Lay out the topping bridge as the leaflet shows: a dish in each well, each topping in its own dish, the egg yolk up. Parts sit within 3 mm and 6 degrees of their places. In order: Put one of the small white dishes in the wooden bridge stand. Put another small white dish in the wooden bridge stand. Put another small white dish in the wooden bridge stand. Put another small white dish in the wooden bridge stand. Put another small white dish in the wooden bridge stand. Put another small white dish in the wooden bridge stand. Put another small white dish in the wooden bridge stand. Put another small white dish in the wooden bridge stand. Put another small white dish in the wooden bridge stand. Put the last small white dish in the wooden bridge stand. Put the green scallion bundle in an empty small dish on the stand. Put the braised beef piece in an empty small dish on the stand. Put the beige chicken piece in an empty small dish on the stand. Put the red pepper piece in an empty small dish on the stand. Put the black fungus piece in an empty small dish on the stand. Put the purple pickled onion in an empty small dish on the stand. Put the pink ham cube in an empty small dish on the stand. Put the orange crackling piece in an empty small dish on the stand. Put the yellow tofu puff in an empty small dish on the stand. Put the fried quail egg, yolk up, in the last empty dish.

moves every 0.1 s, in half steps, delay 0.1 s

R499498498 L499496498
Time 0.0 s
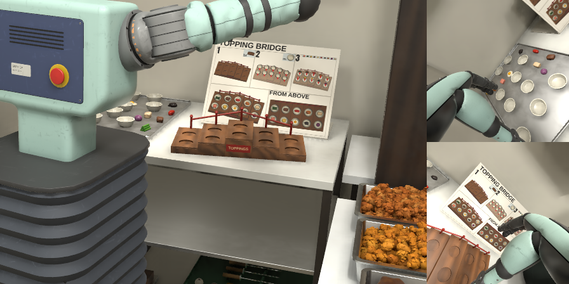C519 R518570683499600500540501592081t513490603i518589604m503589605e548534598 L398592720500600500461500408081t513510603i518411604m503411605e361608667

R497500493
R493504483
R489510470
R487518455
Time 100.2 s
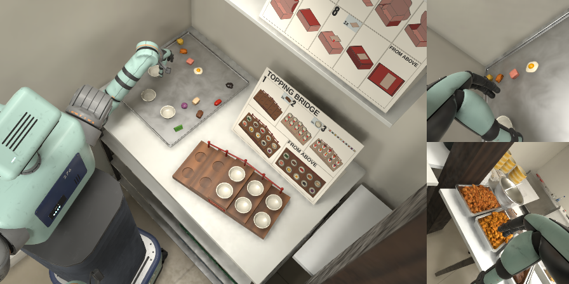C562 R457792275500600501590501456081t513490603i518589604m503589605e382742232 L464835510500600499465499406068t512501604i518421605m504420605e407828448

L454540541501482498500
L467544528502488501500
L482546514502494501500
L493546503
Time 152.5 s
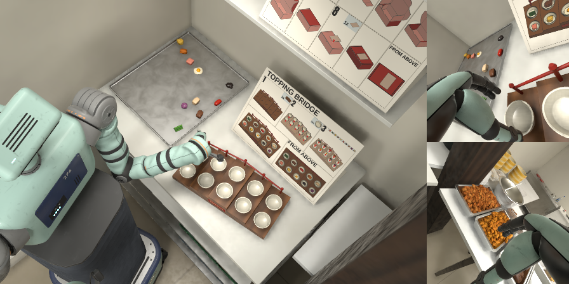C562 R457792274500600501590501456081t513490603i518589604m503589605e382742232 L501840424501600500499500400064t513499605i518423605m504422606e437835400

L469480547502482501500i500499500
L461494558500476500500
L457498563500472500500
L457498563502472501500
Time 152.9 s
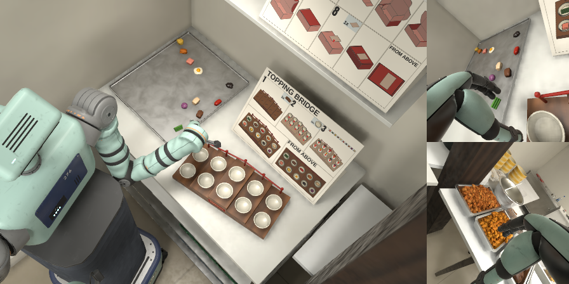C562 R457792274500600501590501456081t513490603i518589604m503589605e382742232 L495835433501600499513499401064t513499605i518423605m504422606e438834397

L458500559502472501500
L459504557502472501500
L459512557502472501500
L462520554500474500500
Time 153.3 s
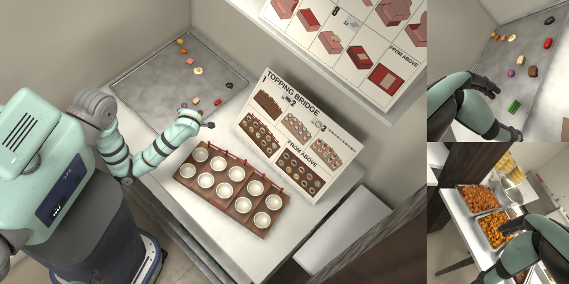C562 R457792274500600501590501456081t513490603i518589604m503589605e382742232 L486836446500600499534499406064t513499605i518422605m504422606e438834398

L470530542500480500500
L483538527503486500500e470510528
L492534514
L498528503e474506523
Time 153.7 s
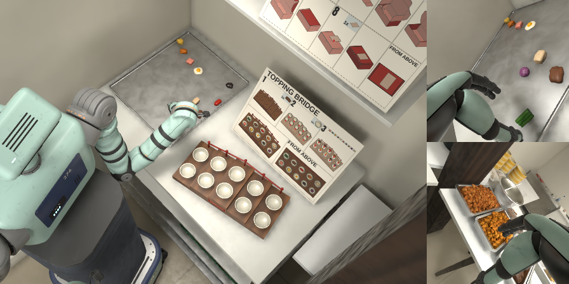C562 R457792274500600501590501456081t513490603i518589604m503589605e382742232 L480843455500600500549500413064t513499605i518422605m504422606e434836403

L498520499
L497512500
L499506502
Le498500506
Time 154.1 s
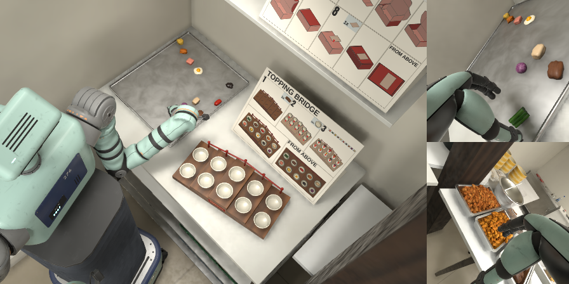C562 R457792274500600501590501456081t513490603i518589604m503589605e382742232 L479848456500600501549500413064t513499605i518422605m504422606e430836406

hold
hold
hold
Lt500501500i499498500m500505499
Lt500505500i498494500m500520492
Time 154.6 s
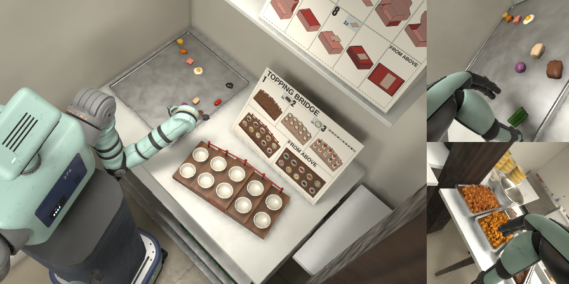C562 R457792274500600501590501456081t513490603i518589604m503589605e382742232 L479848456500600500549500413064t513499605i518422605m504422606e430837407

Lt500509499i496491499m501537475
Lt500510499i496491499m501534462
Lm502520469
Li498498499
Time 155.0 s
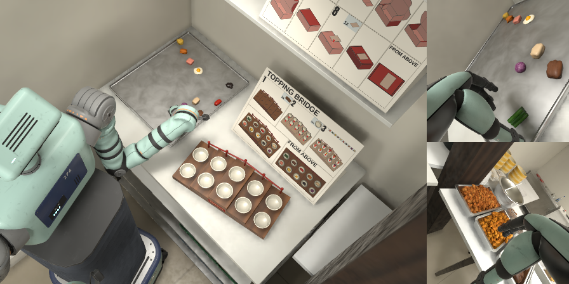C562 R457792274500600501590501456081t513490603i518589604m503589605e382742232 L479848456500600500549500413059t513507604i515413605m504458582e430837407

Lm500502494
Lm500500496
hold
hold
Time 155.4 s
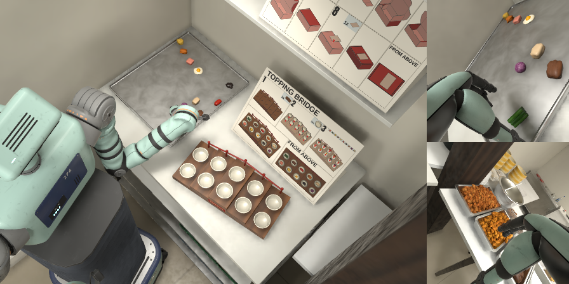C562 R457792274500600501590501456081t513490603i518589604m503589605e382742232 L479848456500600500549500413059t513510603i513413605m505464564e430837407

Lm500500499
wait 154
L497500500t500492501i500505501
L497502500t500486501i500510501
L499506502t500485501i500511500e491502513
L499512502t500488500
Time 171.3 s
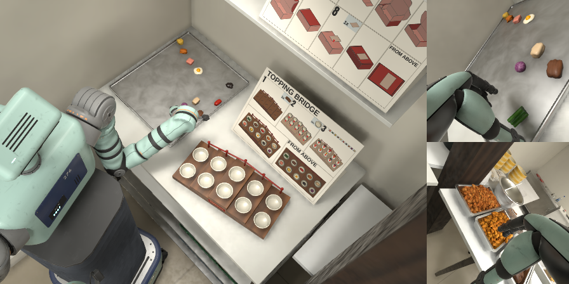C562 R457792274500600501590501456081t513490603i518589604m503589605e382742232 L479849456500600500549500413049t513503604i513420607m505463562e429837407

L498518499t500488500
L498522499t500487500i500505499
L497520500i500511500
L497518500t500498500i500512500e483502517
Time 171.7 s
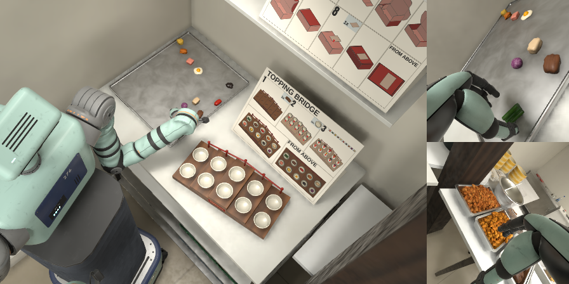C562 R457792274500600501590501456081t513490603i518589604m503589605e382742232 L479853455500600501549500413030t513488605i513427605m505463562e426837410

L497516500t500498500i500505500
L497510500t500501500i500501500
L499504502t500495499i500505499m500500499e493500513
L499502502t500499500i500502500m501500500
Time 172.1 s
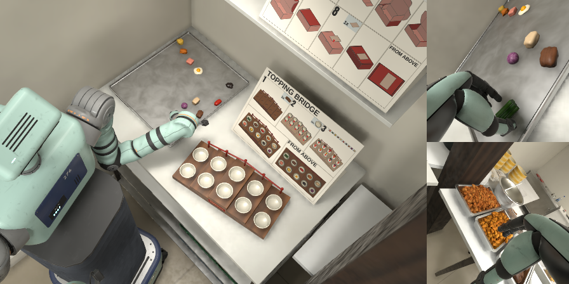C562 R457792274500600501590501456081t513490603i518589604m503589605e382742232 L479857455500600501549500413021t513484605i513437605m505463562e423837412

Lt500497500i500503500m501500500
Lt499500500i500499500m500500501
hold
Lt500501500
Lt500498500i500502500
Lt500495500i500504500
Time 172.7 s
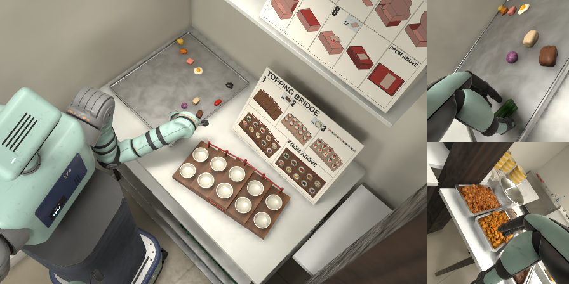C562 R457792274500600501590501456081t513490603i518589604m503589605e382742232 L479857455500600500549500413018t513482604i513439605m505463563e423837414

hold
Lt500496500i500504500
Lt500496500i500504500
Li500504500
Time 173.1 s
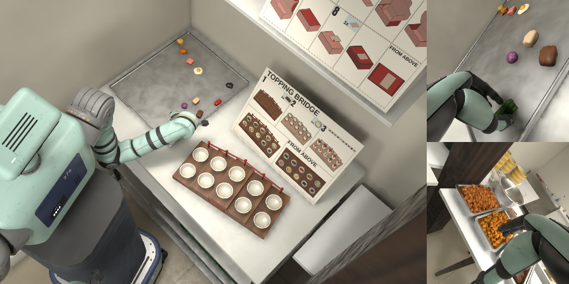C562 R457792274500600501590501456081t513490603i518589604m503589605e382742232 L479857455500600500549500413011t513477604i513443605m505463563e423837414

Lt500496500i500504500
Lt500496500i500504500
Lt500496500i500504500
Lt500501500i500501500
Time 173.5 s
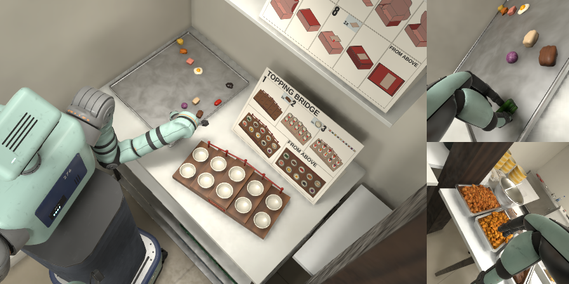C562 R457792274500600501590501456081t513490603i518589604m503589605e382742232 L479857455500600500549500413004t513473605i513448605m505463563e423837414

Lt500496499i500504499m500500499
Lt501495498i501505498m500500497
Lt501493498i501506498
Lm500500497
Lt500495499m500500497
hold
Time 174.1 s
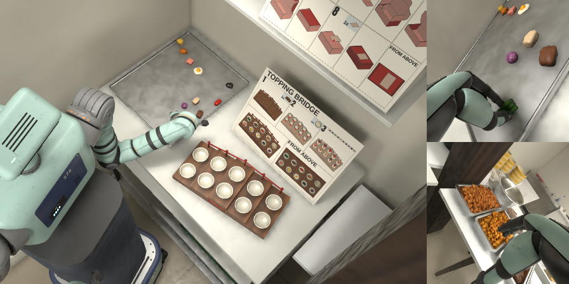C562 R457792274500600501590501456081t513490603i518589604m503589605e382742232 L479857455500600500549500413001t513470604i513451604m505463560e423837414

Lm500500497
hold
L499494502
L499490502
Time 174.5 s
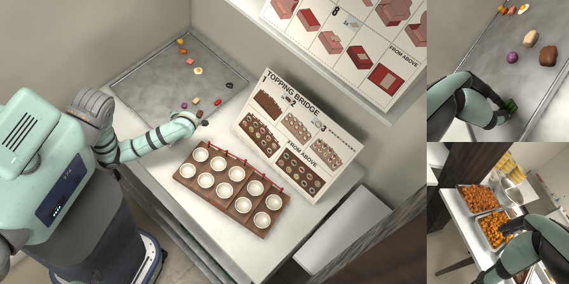C562 R457792274500600501590501456081t513490603i518589604m503589605e382742232 L479857455500600500549500413000t513470604i514451604m505463556e423837414

L499486502i500502500
L499484502
L497482500i500501500
L497480500t500498500i500502500
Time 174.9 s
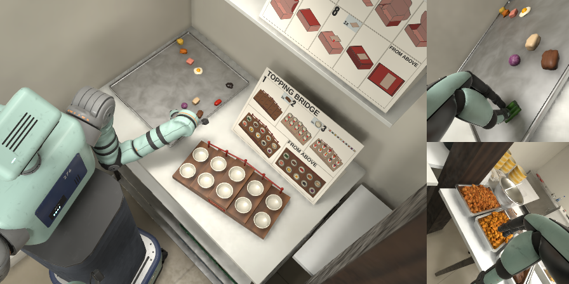C562 R457792274500600501590501456081t513490603i518589604m503589605e382742232 L479854455500600500549500413000t513467603i514453604m505463556e424837412

L499476502
L500470503500502500500t500500501i500501501m500500507
L502462501t499499501i500501501
L502454497500504500500t499498501i500502501m500500505
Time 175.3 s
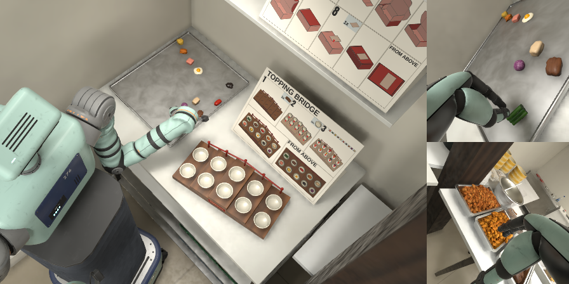C562 R457792274500600501590501456081t513490603i518589604m503589605e382742232 L479849455501600500548500412000t513466604i514454605m506464559e427837409

L505454489500512500500t500497501i501504500
L511458481500522500500t501497499i501505499
L515468476502528501500t501493498i501508498m500500498
L517478476502530501500m500500497
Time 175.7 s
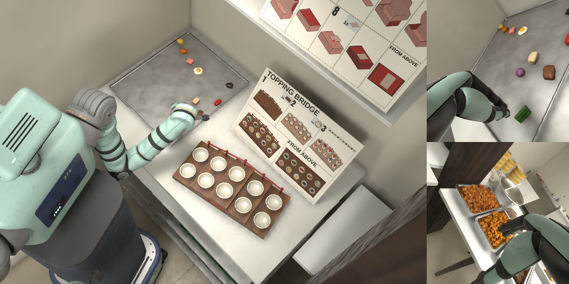C562 R457792274500600501590501456081t513490603i518589604m503589605e382742232 L481839452501600500537500407000t513465605i514456606m505464562e433836404

L519484474499530502500t500493498i501507498
L519488474497528500500t501494498i501505498m500500497
L517494476498528499500t501494498
L516498474500530500500t501493498m500500499
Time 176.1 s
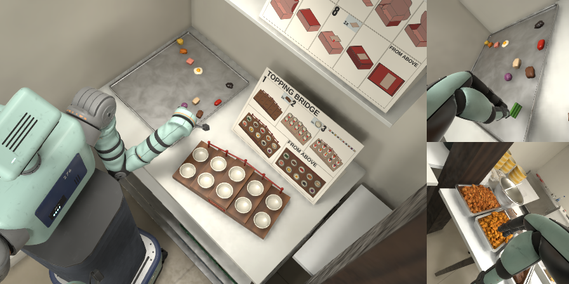C562 R457792274500600501590501456081t513490603i518589604m503589605e382742232 L486837446500600500515500401000t512465605i514457605m506463559e432836405

L517498473500530500500t501492498i501507498m500500499
L519498474498530499500m500500499e489504529
L519498474498530499500m500500498
L519498474498528499500t501496498i501505498m500500499
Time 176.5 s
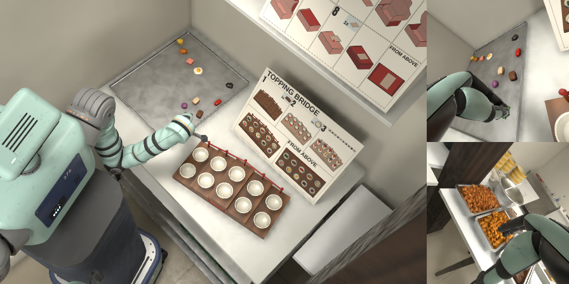C562 R457792274500600501590501456081t513490603i518589604m503589605e382742232 L490837439500600501492501400000t513465605i514456606m506463557e429837410

L519498474498528499500m500500501
L517500473498530499500m500500503
L518500471498530499500t500496499i500501500m500500503
L520498472499530502500m500500503
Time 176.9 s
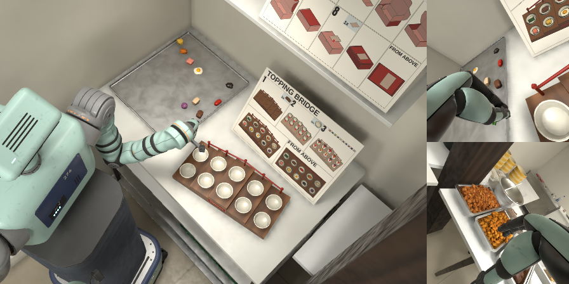C562 R457792274500600501590501456081t513490603i518589604m503589605e382742232 L494837433500600500469500405000t513467605i514459605m506464558e427837415

L520500472500530500500t500494499i500502500
L520506472498528499500t501491498i501506498m499500500
L517518476498524499500t501493498i501506498m500500499
L512526479498520499500m500500498
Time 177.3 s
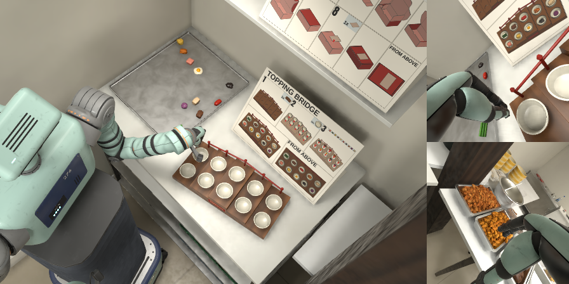C562 R457792274500600501590501456081t513490603i518589604m503589605e382742232 L499838426500600501449501414000t512465605i514456606m505464560e428837421

L505528489497512500500t501495498i501505498m500500499
L500528500
L499522502t501493498i501507498
L499514502i501508498m500500499
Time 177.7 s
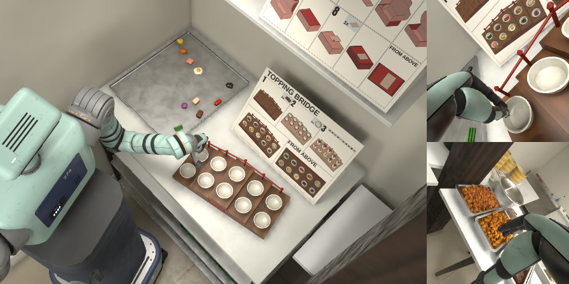C562 R457792274500600501590501456081t513490603i518589604m503589605e382742232 L500845424500600500443500418000t512465605i514456606m505464559e426836430

L499504502t501493498m500500498
Lt501495498i501505498
Lt501496499i500502499m500500501
Lt501497499i499500500m500500503
hold
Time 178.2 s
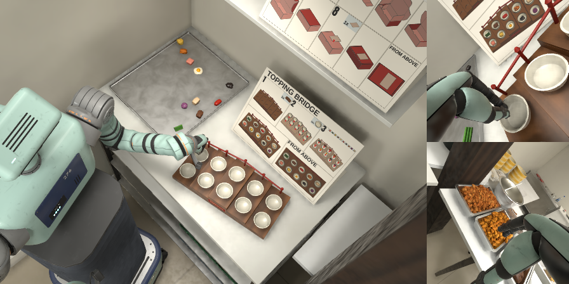C562 R457792274500600501590501456081t513490603i518589604m503589605e382742232 L500846424500600500443500418000t512466605i515458605m505464557e425835431

Lt501495499i500502500m500500503
Lt501493498i501505498m500500501
Lt501493498i501506498m500500499
Lt501493498i501506498
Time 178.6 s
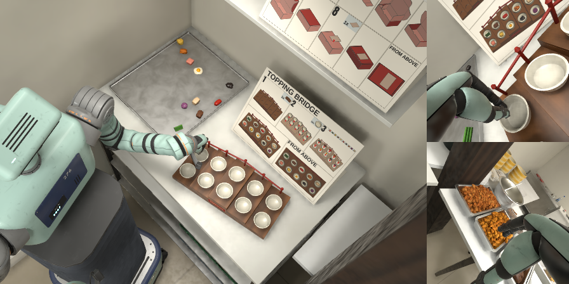C562 R457792274500600501590501456081t513490603i518589604m503589605e382742232 L500846424500600500443500418000t512465605i514457605m505464561e425835431

Lt501492498i501507498m500500498
Lt501493498i501507498m500500498
Lt501495498i501506498
Lt501496499i501504499m501500500
Li501504499m500500501
Lm500500502
Lt501494498
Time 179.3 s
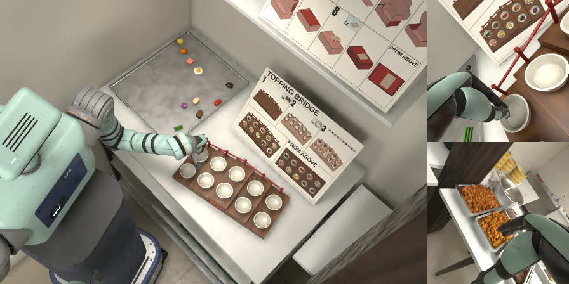C562 R457792274500600501590501456081t513490603i518589604m503589605e382742232 L500846424500600500443500418000t512466605i514457605m505464559e425835431

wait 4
Li500505498
hold
Lt501494498
Lt501492498i501507498m500500499
Lm500500498
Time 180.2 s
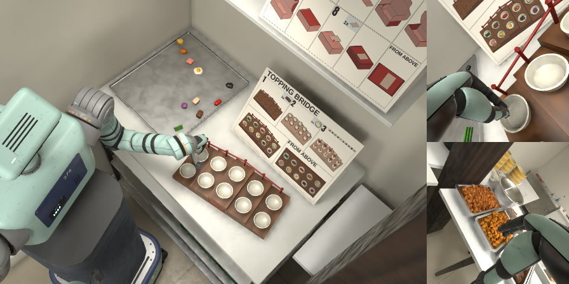C562 R457792274500600501590501456081t513490603i518589604m503589605e382742232 L500846424500600500443500418000t512465605i514457605m505463560e425835431

R499494502 L497494500m500500497e500494510
R499482502e499488502 L498484499t501496499i501505499m500500499e501484508
R496468502e496474502 L500468500i501504499m500500501e500470503
R496454502e496462502 L499454502498500499500m500500502e499458502
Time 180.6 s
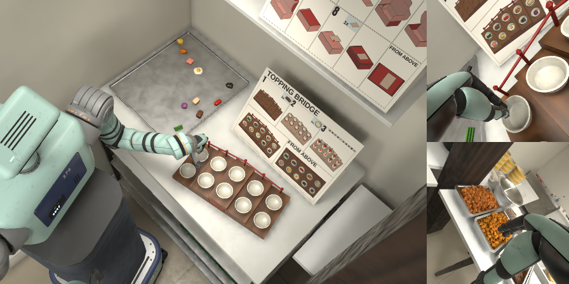C562 R457789274500600501590501456081t513490603i518589604m503589605e382741232 L500844424500600500443500418000t511465605i514457605m505463558e426834432

R498446503e498456503 L498446503m500500502e500456497
R498448503e498456503 L499448502e502458494
R499454502e498460503 L500456500m500500501e501458498
R500458500e498460503 L500458500e499458502
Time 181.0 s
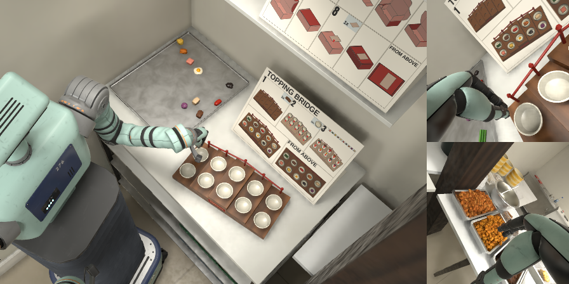C562 R457778275500600501590501456081t513490603i518589604m503589605e381732233 L500833424500600499443500418000t512465605i514457606m505464560e426825431

R500460500e499460502 L499460502e498458503
R499462502e499462502 L497462500e498458506
R499472502e500468500 L497472500e495456514
L498486503
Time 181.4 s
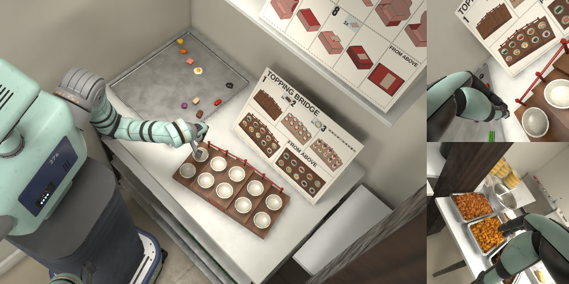C562 R457770274500600501590501456081t513490603i518589604m503589605e381723233 L500824424500600499443500418000t512465605i514457606m505464560e426815431

R499496502
L499500502
hold
hold
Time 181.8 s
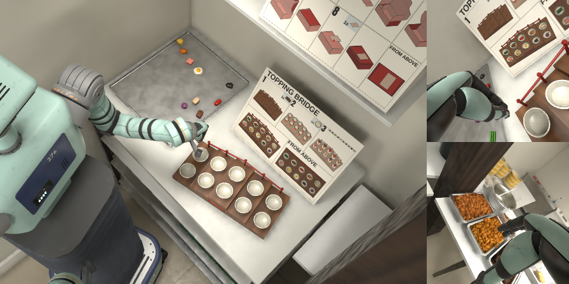C562 R457769274500600501590501456081t513490603i518589604m503589605e381721233 L500824424500600499443500418000t512465605i514457606m505464560e425812433

hold
hold
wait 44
L492504514503504502500
L486512527507508505500t501500499i499499500m500500501
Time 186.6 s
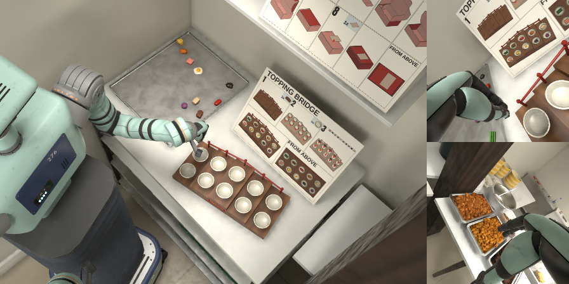C562 R457769274500600501590501456081t513490603i518589604m503589605e381721233 L500824424500600499443500418000t512465605i514457606m505464560e425812433

L481518533507512505500t501512500i498486501
L478522541507514507500t501522500i498478501m500500502
L473526547507516507500t501522499i499476499e470466577
L469528549509516509500i500484498
